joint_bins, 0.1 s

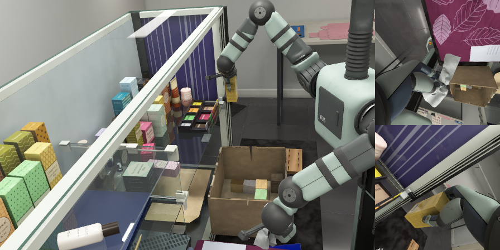R joints 153 22 -20 117 66 -9 56, 288 -571 443, -17 -27 -95, -33 -89 31, 46, tips 15 8 104, 17 67 105, 3 66 106, -11 66 102. L joints 136 45 14 103 23 -59 85, 415 225 360, 4 -93 -36, 55 -28 79, 0, tips 10 -36 104, 18 -42 105, 3 -42 107, -10 -38 102. Torso joints 824. Base. Camera 702 966 1093, -11 -88 -46, -98 19 -11

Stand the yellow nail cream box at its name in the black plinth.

119 128 129 112 126 123 121 98 128 128 128 128 128 128 128 128 128 128 128 128 128 128 128 128 128 128 128 0 128 128 128 128 128 128 128 128 128 128 128 128 128 128 128 128
